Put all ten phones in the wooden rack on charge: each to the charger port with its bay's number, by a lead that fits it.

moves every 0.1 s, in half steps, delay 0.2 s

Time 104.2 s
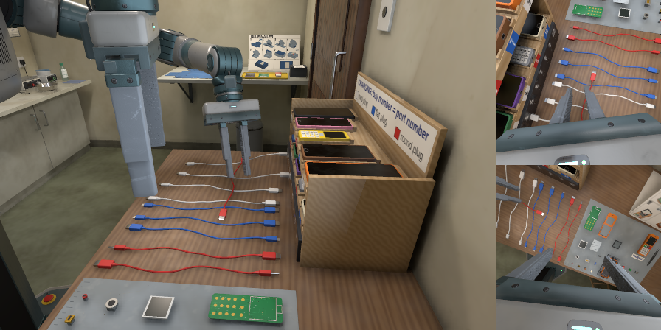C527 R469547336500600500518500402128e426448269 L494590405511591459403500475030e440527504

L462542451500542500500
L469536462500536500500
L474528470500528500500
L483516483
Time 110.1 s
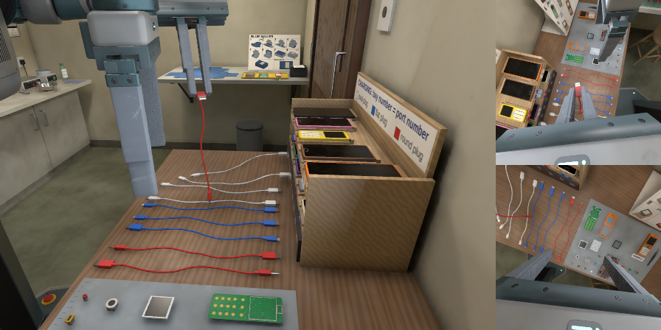C527 R469547336500600500518500402128e426447269 L479533382514591460405501469015e450491489

L490466523500488500500
hold
hold
hold
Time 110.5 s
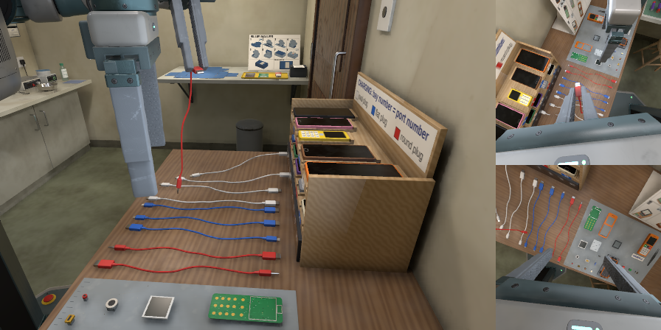C527 R469547336500600500518500402128e426447269 L478524387518591462409500458015e448485493

hold
hold
L496498502
hold
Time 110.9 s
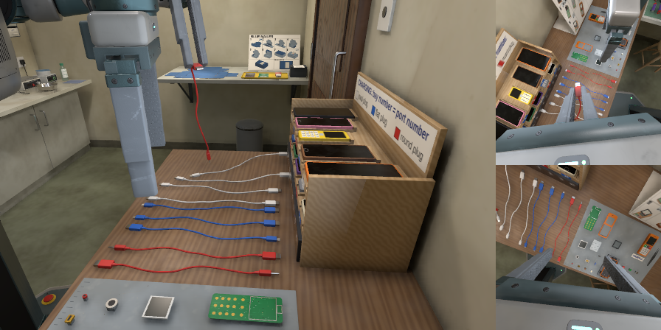C527 R469547336500600500518500402128e426447269 L477523388518591462410500457015e448485494

hold
hold
hold
hold
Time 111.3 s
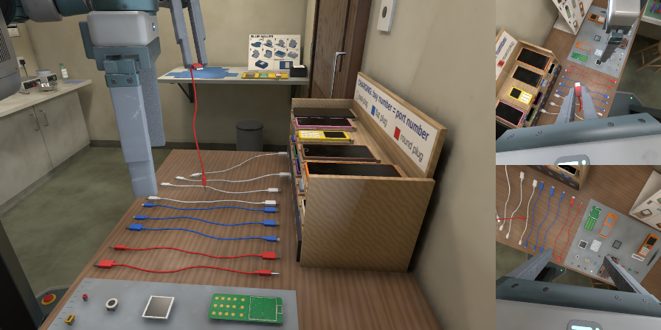C527 R469547336500600500518500402128e426447269 L477523388518591462410500457015e448485494

hold
hold
hold
hold
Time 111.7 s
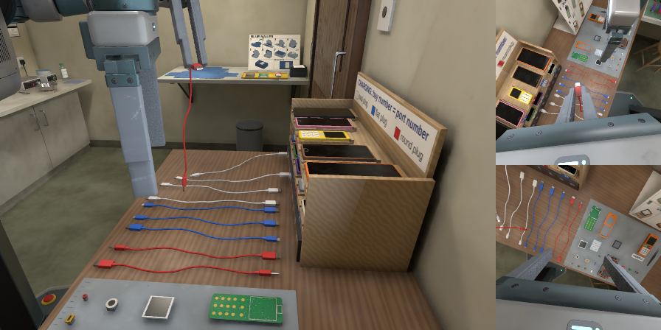C527 R469547336500600500518500402128e426447269 L477523388518591462410500457015e448485494

hold
hold
hold
hold
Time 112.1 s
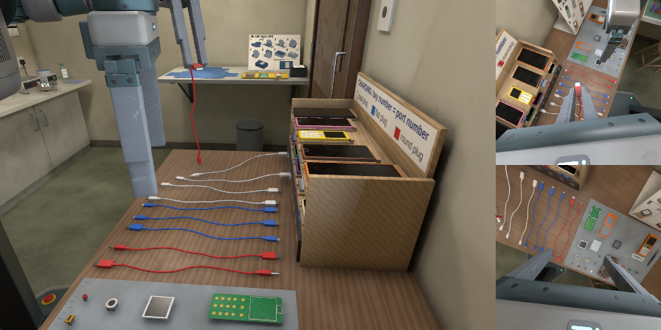C527 R469547336500600500518500402128e426447269 L477523388518591462410500457015e448485494

hold
hold
hold
hold
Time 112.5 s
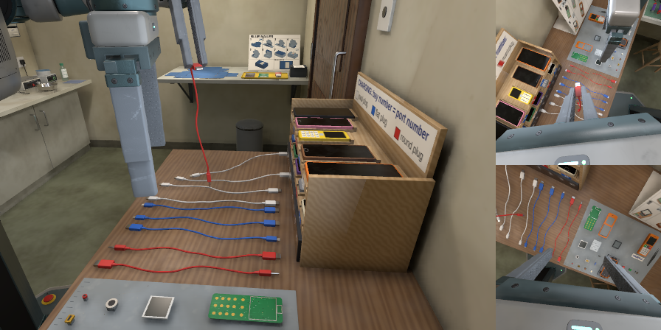C527 R469547336500600500518500402128e426447269 L477523388518591462410500457015e448485494

hold
hold
hold
hold
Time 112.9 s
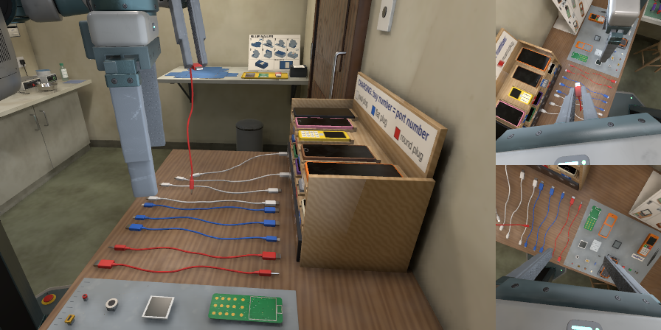C527 R469547336500600500518500402128e426447269 L477523388518591462410500457015e448485494

hold
hold
hold
hold
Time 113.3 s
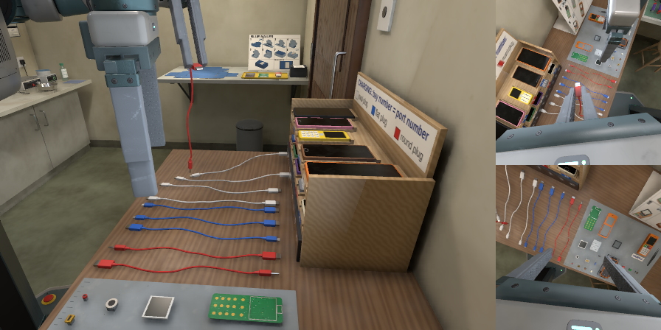C527 R469547336500600500518500402128e426447269 L477523388518591462410500457015e448485494

hold
hold
hold
hold
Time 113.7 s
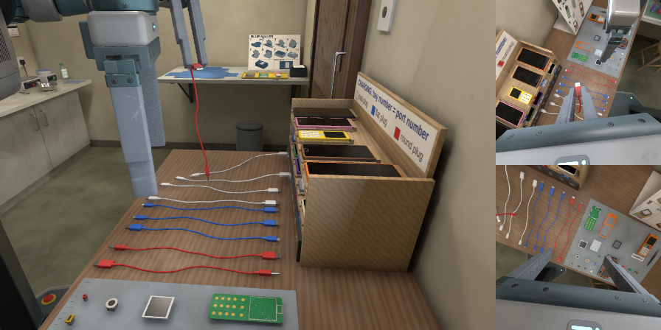C527 R469547336500600500518500402128e426447269 L477523388518591462410500457015e448485494

hold
hold
hold
hold
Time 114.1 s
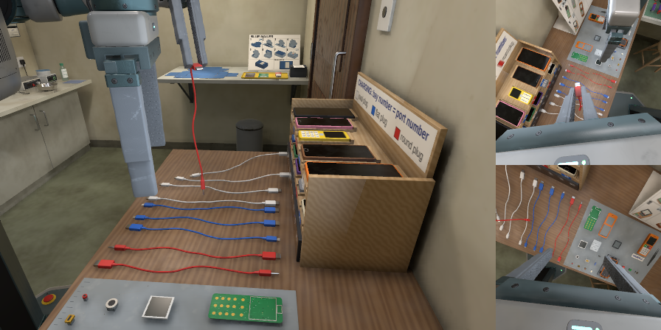C527 R469547336500600500518500402128e426447269 L477523388518591462410500457015e448485494

hold
hold
hold
hold
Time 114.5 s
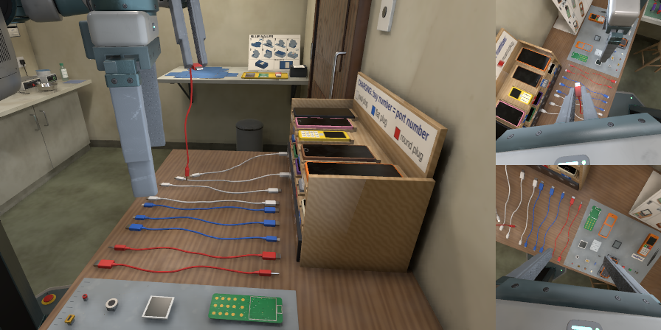C527 R469547336500600500518500402128e426447269 L477523388518591462410500457015e448485494

hold
hold
hold
hold
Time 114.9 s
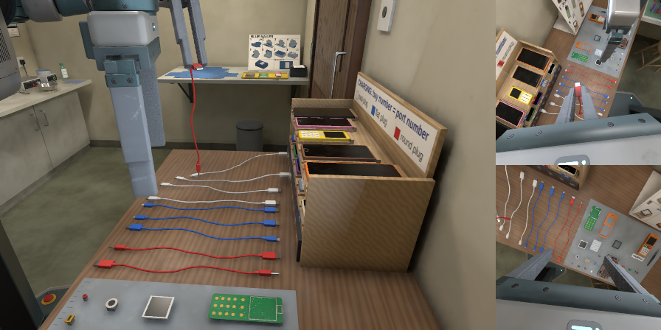C527 R469547336500600500518500402128e426447269 L477523388518591462410500457015e448485494

hold
hold
hold
hold
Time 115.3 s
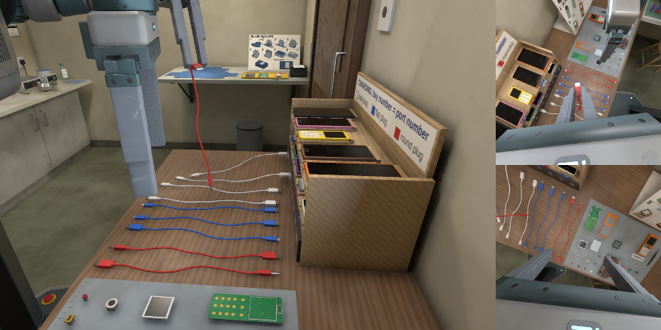C527 R469547336500600500518500402128e426447269 L477523388518591462410500457015e448485494

L496496522500492500500
L495494544500484500500
L491490571500472500500
L487488589500464500500e473484570
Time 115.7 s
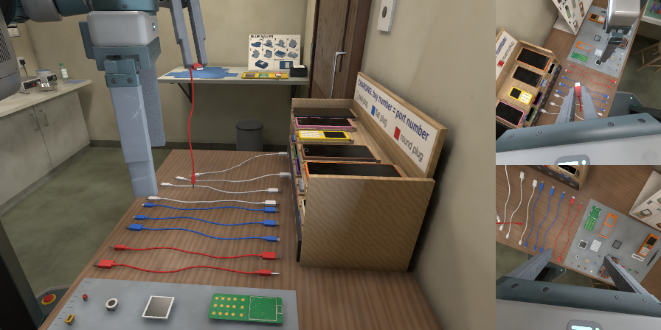C527 R469547336500600500518500402128e426447269 L477523388518591462410500457015e448485494

L488488601500458500500
L490490608500454500500
L492490612502454500500
L493490616502452500500
